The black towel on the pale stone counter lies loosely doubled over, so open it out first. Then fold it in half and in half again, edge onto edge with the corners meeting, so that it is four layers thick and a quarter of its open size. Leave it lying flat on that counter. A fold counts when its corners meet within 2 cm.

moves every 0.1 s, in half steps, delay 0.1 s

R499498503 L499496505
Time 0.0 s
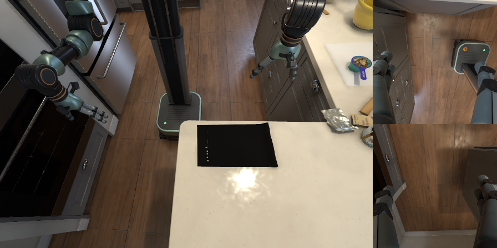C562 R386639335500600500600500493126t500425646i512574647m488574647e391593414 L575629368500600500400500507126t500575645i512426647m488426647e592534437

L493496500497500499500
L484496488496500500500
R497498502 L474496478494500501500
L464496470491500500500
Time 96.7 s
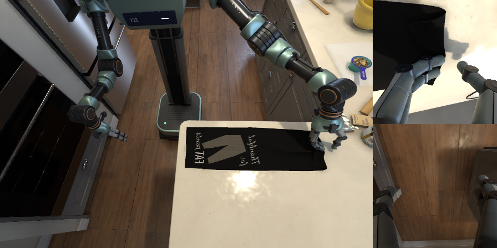C562 R386690335500600501600500493126t500425646i512574647m488574647e391644414 L617664305517588456597478493023t500545646i512507641m488502641e568612400

L504498502499500498500
L501496502499500498500
hold
hold
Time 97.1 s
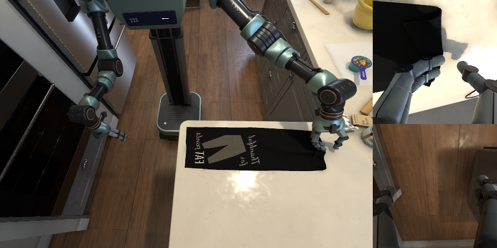C562 R386690335500600501600500493126t500425646i512574647m488574647e391644414 L618664305519588456597476493023t500545646i512507641m488502641e567612400

hold
hold
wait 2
L498486504t500488500i500472506m500469505
L498474504t500496500i500456506m500461506
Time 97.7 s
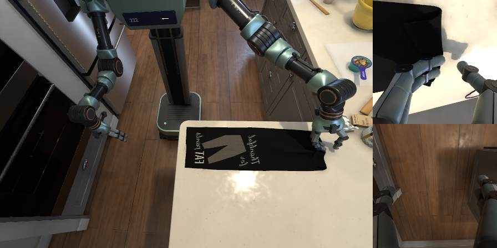C562 R386690335500600501600500493126t500425646i512574647m488574647e391644414 L618664305519588456597476493023t500545646i512507641m488502641e567612400

L498466504498500501500t500503500i500451505m500457504
L495462503498502504500i500467501
L485464506497502506500
L479466507498500508500
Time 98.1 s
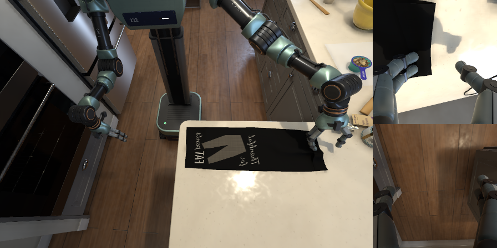C562 R386690335500600501600500493126t500425646i512574647m488574647e391644414 L618658305517588455597477493066t500544646i512461648m488460647e569611401

L476470507498500508500
L480476505497496506500
L486486503495476515500
L494494501493454527500
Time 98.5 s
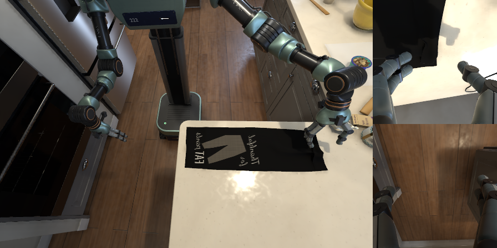C562 R386690335500600501600500493126t500425646i512574647m488574647e391644414 L614652306513588454598482495074t500546646i512455647m488455647e571611404

L498496501490434535500
L499496503488418544500
L498496504487412546500
L498496504487406549500
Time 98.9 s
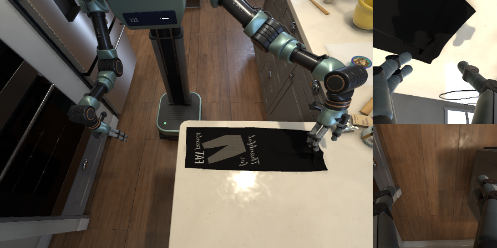C562 R386690335500600501600500493126t500425646i512574647m488574647e391644414 L613651306512588454591509541074t500546646i512455647m488455647e571610404

L497498502485404550500
L499498503485404550500
L499496503487406549500
L499494503487404549500
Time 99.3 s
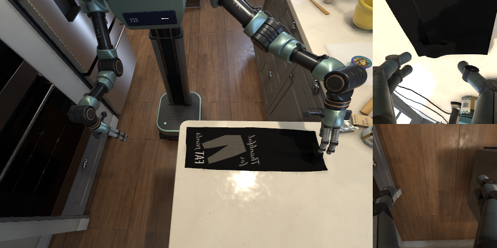C562 R386690335500600501600500493126t500425646i512574647m488574647e391644414 L613652305512588454534540585074t500546646i512455647m488455647e571611404

L497496502487406549500
L497496502485404550500
L498496504485404550500
L498496504486408547500
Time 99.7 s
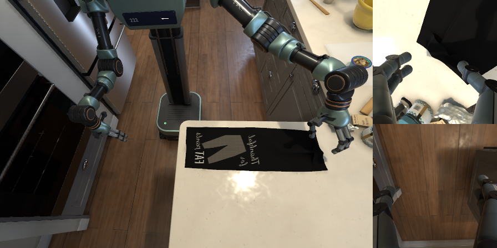C562 R386690335500600501600500493126t500425646i512574647m488574647e391644414 L613651305513588454454546576074t500546646i512455647m488455647e571610404

L499496503488418544500
L499498503490428538500
L497498502492444530500
L497498502494458522500
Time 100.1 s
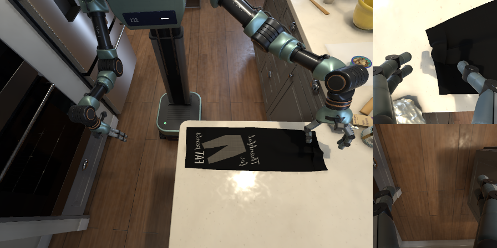C562 R386690335500600501600500493126t500425646i512574647m488574647e391644414 L614651305512588454407527527074t500546646i512455647m488455647e571610404

L498496504495476512500
hold
hold
hold
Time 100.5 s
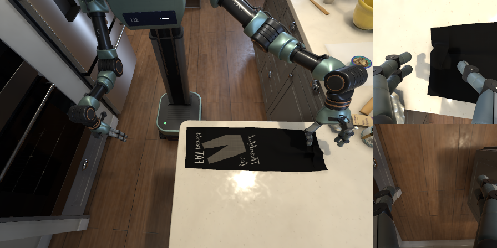C562 R386690335500600501600500493126t500425646i512574647m488574647e391644414 L613651306512588454402517507074t500546646i512455647m488455647e571611404

L501502502500500500500t500499500i500501500m500501500
L502508503t500493500i500505500m500505500
L504514502499500503500t500498500i500502500m500502500
L506518503t500492499i500506499m500507499
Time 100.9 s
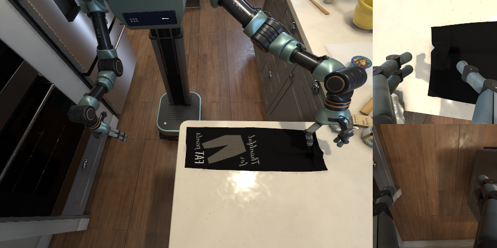C562 R386690335500600501600500493126t500425646i512574647m488574647e391644414 L614653306512588454402517507069t500543646i512457647m488457647e571611404

L508520502499500503500t500501500i500500499m500501500
L508522502499500503500
L506520503498500504500t500503500i500498500m500498500
L506518503
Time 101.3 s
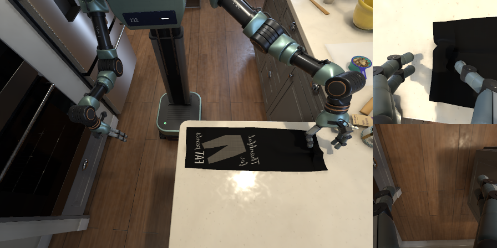C562 R386690335500600501600500493126t500425646i512574647m488574647e391644414 L616658305509588453401514507066t500542646i512459646m488459647e570610402

L505514504499500503500m500499500
L504510502
hold
hold
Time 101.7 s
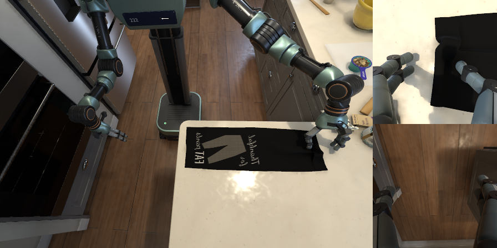C562 R386690335500600501600500493126t500425646i512574647m488574647e391644414 L618662305508588453401512507068t500543645i512458646m488458647e569609400

hold
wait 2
L500498504
L501498506
L503498505
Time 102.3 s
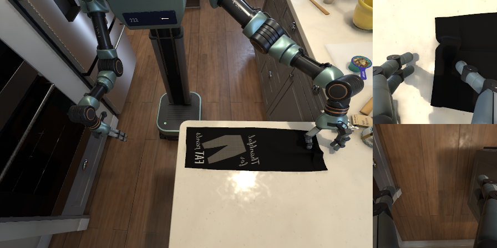C562 R386690335500600501600500493126t500425646i512574647m488574647e391644414 L618662306508588453401513507068t500543645i512458646m488458647e569609400

hold
L499498503
hold
hold
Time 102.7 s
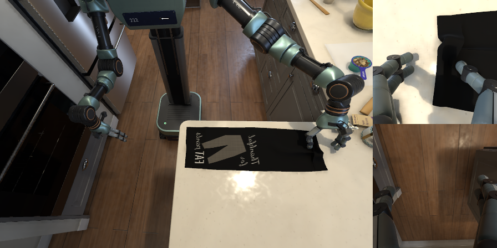C562 R386690335500600501600500493126t500425646i512574647m488574647e391644414 L619662306508588453401512507068t500543645i512458646m488458647e570609400

hold
Lt500489500
hold
Lt500489500
Lt500490500
Lt500490500
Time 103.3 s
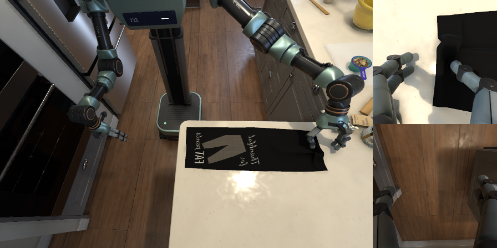C562 R386690335500600501600500493126t500425646i512574647m488574647e391644414 L619662306508588453401513507058t500533646i512458646m488458647e569609400

Lt500492500
Lt500495500
hold
hold
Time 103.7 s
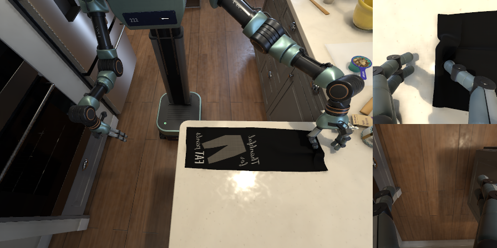C562 R386690335500600501600500493126t500425646i512574647m488574647e391644414 L619662306508588453401513507048t500523646i512458646m488458647e569609400

hold
Lt500493501
hold
Lt500493500
Lt500493499
hold
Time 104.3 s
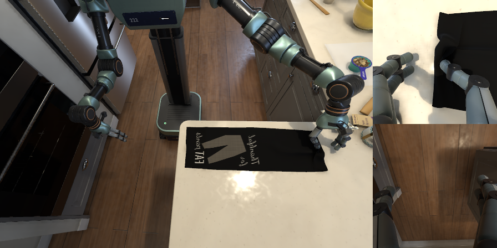C562 R386690335500600501600500493126t500425646i512574647m488574647e391644414 L619662306508588453401513507041t500516646i512458646m488458647e569609400

hold
Lt500498500
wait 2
L499496503
L502496503
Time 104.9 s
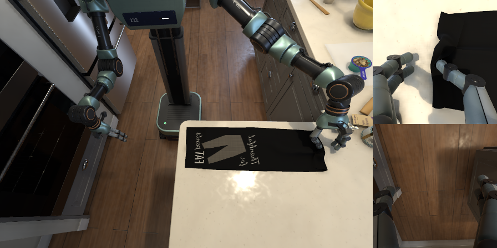C562 R386690335500600501600500493126t500425646i512574647m488574647e391644414 L619662306508588453401513507036t500511646i512458646m488458647e569609400

L504498502
L504498502
L501496502
hold
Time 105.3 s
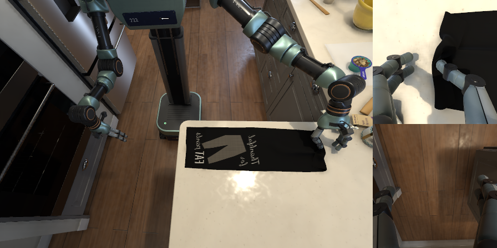C562 R386690335500600501600500493126t500425646i512574647m488574647e391644414 L620662306508588453401512507036t500511646i512458646m488458647e569608399

L498496504
hold
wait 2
Li500508501m500509500
Li500507501m500508501
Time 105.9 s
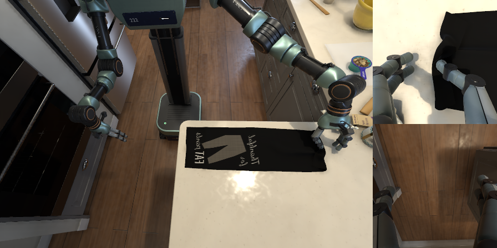C562 R386690335500600501600500493126t500425646i512574647m488574647e391644414 L620662306508588453401513507036t500511646i512458646m488458647e569607399

Li500507501m500508501
Li500508500m500507500
Li500508500m500508500
Li500508500m500508500
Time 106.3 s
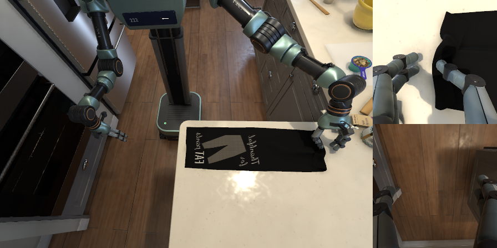C562 R386690335500600501600500493126t500425646i512574647m488574647e391644414 L620662306508588453401513507026t500511646i512467647m488468647e569607399

Li500508500m500508500
Li500508500m500508500
Li500507500m500507500
hold
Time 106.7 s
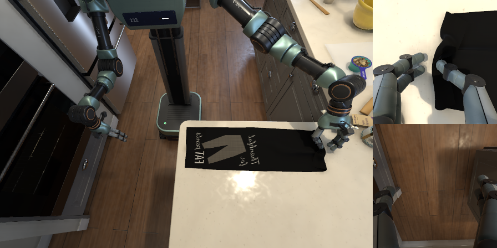C562 R386690335500600501600500493126t500425646i512574647m488574647e391644414 L620662306508588453401513507017t500511646i512477647m488477647e569607399

hold
hold
Li500494499m500494499
Li500493500m500493500
Li500492500m500493500
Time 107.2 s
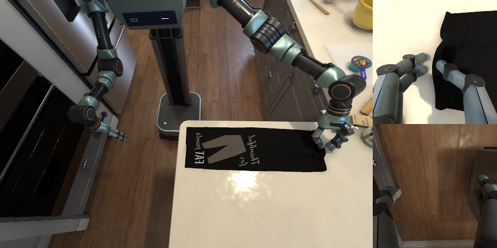C562 R386690335500600501600500493126t500425646i512574647m488574647e391644414 L620662306508588453401513507014t500511646i512479647m488480647e569607399

Li500491501m500492501
Li500492500m500492500
Li500492500m500492500
Li500492500m500493500
